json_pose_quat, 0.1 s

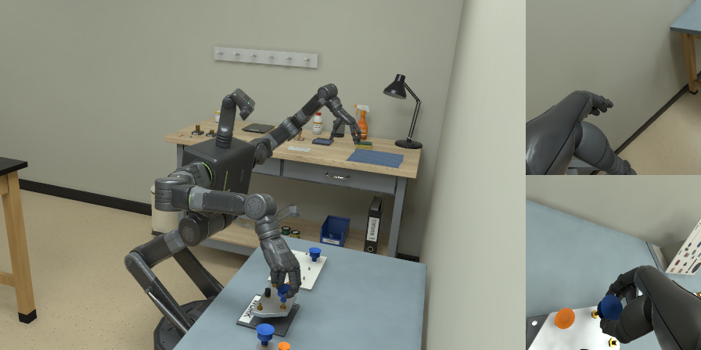R 623 -523 967, 0 0 -100, 91 -42 0, 28, tips 15 23 124, 24 67 125, 6 66 125, -10 43 56, -22 42 51. L 374 469 1127, 0 0 -100, -100 0 0, 96, tips 15 12 123, 21 -106 124, 4 -106 125, -13 -107 122, -28 -104 102. Base. Camera 1094 -1472 1635, -48 82 -32, 86 51 4
{"right": {"position": [0.623, -0.523, 0.967], "rotation": [0.001, -0.842, -0.539, -0.001], "gripper": 0.028, "thumb": [0.015, 0.023, 0.124], "index": [0.024, 0.067, 0.125], "middle": [0.006, 0.066, 0.125], "ring": [-0.010, 0.043, 0.056], "little": [-0.022, 0.042, 0.051]}, "left": {"position": [0.374, 0.469, 1.127], "rotation": [0.001, 0.707, -0.707, 0.000], "gripper": 0.096, "thumb": [0.015, 0.012, 0.123], "index": [0.021, -0.106, 0.124], "middle": [0.004, -0.106, 0.125], "ring": [-0.013, -0.107, 0.122], "little": [-0.028, -0.104, 0.102]}, "base": [0.000, 0.000, 0.000]}

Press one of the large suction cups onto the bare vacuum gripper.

{"right": {"position": [0.623, -0.522, 0.966], "gripper": 0.013, "thumb": [0.015, 0.035, 0.122], "index": [0.023, 0.061, 0.123], "middle": [0.006, 0.061, 0.123]}}
